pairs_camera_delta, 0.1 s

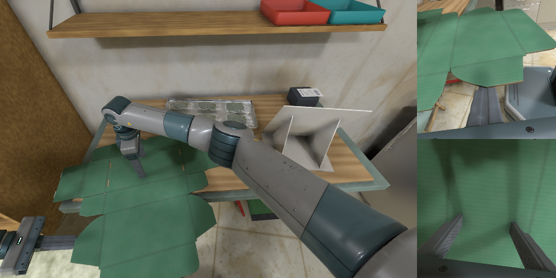R -260 99 723, 0 69 72, 23 70 -68, 90. L -366 310 557, 83 24 51, 22 70 -68, 0. Base. Head 0 46. Camera 1437, 0 -69 -72

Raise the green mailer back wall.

R: position x=-1 y=+6 z=+4 rotation rx=-0.1 ry=+0.1 rz=+0.3 grip=+1 | L: position x=+23 y=-7 z=+3 rotation rx=+0.0 ry=-0.1 rz=+0.0 grip=+1 | base forward=+0 left=+0 turn_left=+0.0
